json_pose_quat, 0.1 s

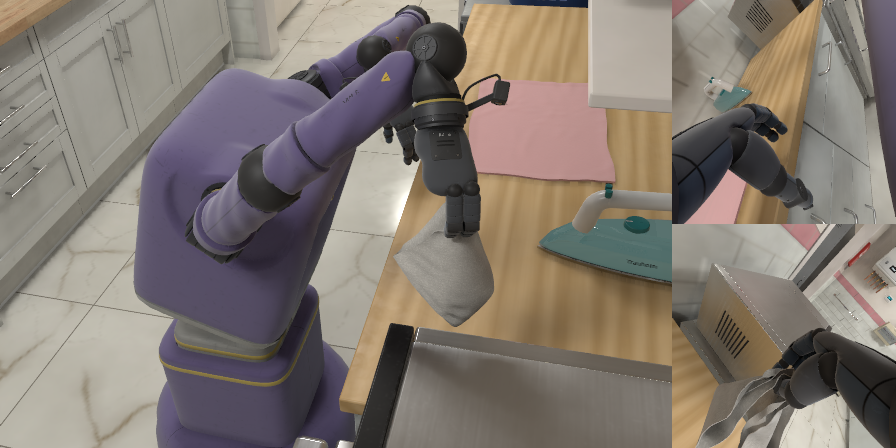R 584 -466 1210, 1 -3 -100, 28 -96 4, 0, tips 17 35 103, 26 48 105, 7 48 105. L 392 118 946, 7 8 -99, -69 73 1, 75, tips 17 5 106, 26 -86 107, 7 -86 107. Camera 656 -1144 1730, -25 76 -61, 96 27 -6
{"right": {"position": [0.584, -0.466, 1.210], "rotation": [0.018, 0.990, 0.143, 0.003], "gripper": 0.000, "thumb": [0.017, 0.035, 0.103], "index": [0.026, 0.048, 0.105], "middle": [0.007, 0.048, 0.105]}, "left": {"position": [0.392, 0.118, 0.946], "rotation": [0.048, -0.369, 0.928, 0.025], "gripper": 0.075, "thumb": [0.017, 0.005, 0.106], "index": [0.026, -0.086, 0.107], "middle": [0.007, -0.086, 0.107]}}

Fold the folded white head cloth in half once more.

{"right": {"position": [0.583, -0.466, 1.190], "rotation": [-0.023, 0.990, 0.139, -0.002], "thumb": [0.019, 0.043, 0.100], "index": [0.026, 0.042, 0.102], "middle": [0.007, 0.046, 0.104]}, "left": {"position": [0.392, 0.119, 0.946], "index": [0.026, -0.085, 0.106], "middle": [0.007, -0.085, 0.107]}}
